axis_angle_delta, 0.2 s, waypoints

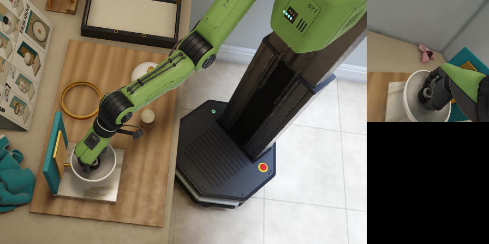R 663 -110 135, 0 0 -100, 99 11 0, 16, tips 2 24 125, 26 67 126, 6 45 69, -10 42 62. Base. Camera 864 253 1357, -37 -23 -90, -76 63 15

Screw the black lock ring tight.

position: 0.0 0.0 0.0; gripper: 0.5; thumb: 1.3 0.8 -0.2; index: -0.8 -0.7 -0.2; middle: 0.0 0.0 -0.1; ring: 0.0 0.0 0.0
base: 0.0 0.0 0.0
